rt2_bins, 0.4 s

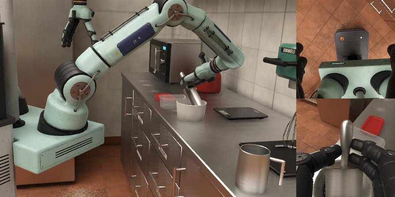R 627 -376 163, 25 81 -53, 96 -29 0, 11, tips 0 -17 176, 15 17 178, -15 16 178. L 402 70 314, 0 0 -100, 0 -100 0, 152, tips 0 92 177, 15 -91 178, -15 -91 178. Camera -732 -995 447, 83 50 -24, 53 -85 4

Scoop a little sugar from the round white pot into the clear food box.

0 134 150 123 76 141 126 255 128 128 128 128 128 128 128 128 128 128 128 128 128 128 128 0 128 128 128 128 128 128 128 128 128
